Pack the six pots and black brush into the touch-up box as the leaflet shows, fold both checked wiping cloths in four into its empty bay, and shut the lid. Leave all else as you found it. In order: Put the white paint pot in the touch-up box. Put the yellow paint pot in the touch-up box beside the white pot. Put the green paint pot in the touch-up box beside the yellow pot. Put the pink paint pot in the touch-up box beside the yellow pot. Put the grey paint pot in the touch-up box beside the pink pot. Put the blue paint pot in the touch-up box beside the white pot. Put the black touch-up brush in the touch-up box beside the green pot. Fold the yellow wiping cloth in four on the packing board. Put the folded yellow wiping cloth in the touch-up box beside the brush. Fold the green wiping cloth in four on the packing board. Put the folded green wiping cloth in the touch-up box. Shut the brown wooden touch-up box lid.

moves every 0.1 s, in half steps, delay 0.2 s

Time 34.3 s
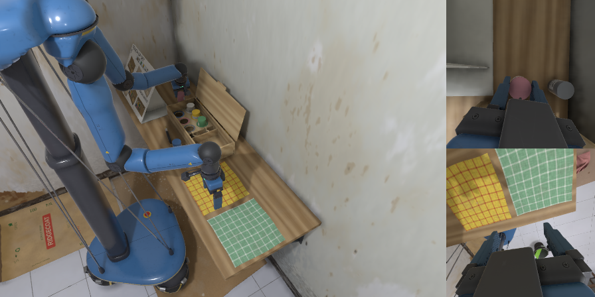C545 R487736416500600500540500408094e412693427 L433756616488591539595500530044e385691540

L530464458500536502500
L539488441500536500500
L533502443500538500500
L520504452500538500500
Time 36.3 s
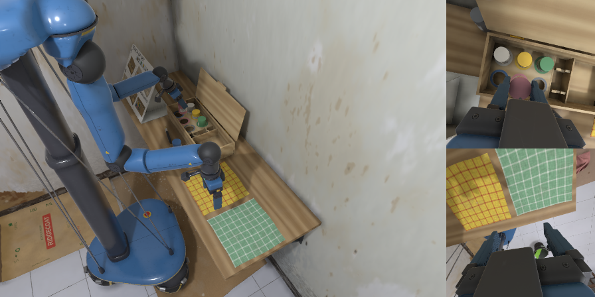C545 R487736416500600500540500408094e412693427 L443749571535591521551500414044e358692518

L502532500
hold
hold
hold
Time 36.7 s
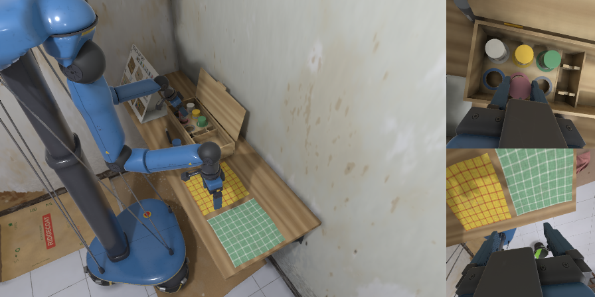C545 R487736416500600500540500408094e412693427 L443758570536591521550500413044e358692519

hold
hold
L504514502
L504524502
L504528500
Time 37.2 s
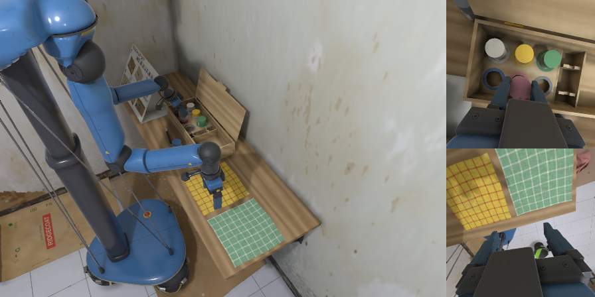C545 R487736416500600500540500408094e412693427 L443758570535591521550500414044e358692519

L502528500
L502530500
L502530500
L502520500
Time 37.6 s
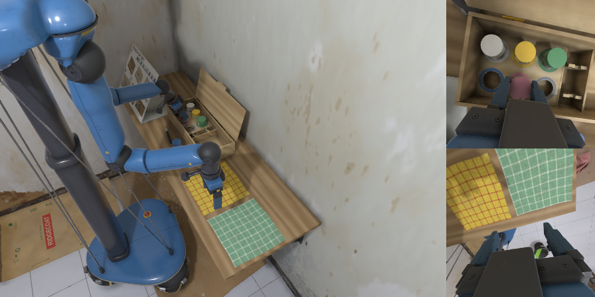C545 R487736416500600500540500408094e412693427 L443764570535591521550500414044e359692519

hold
hold
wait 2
R502496522500492500460 L502504502500500502510
R504488545498482498460 L502500502500500502508
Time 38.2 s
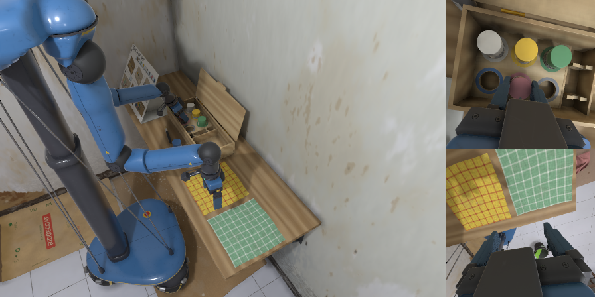C545 R487736416500600500540500408094e412693427 L443766570536591521550500413044e360692520

R504480567498474496460 L502482500
R505474583498468496500 L504462502498500500500
R504470591500464496500 L505446512493500507500
R506472591501466494460 L508440527490500517500
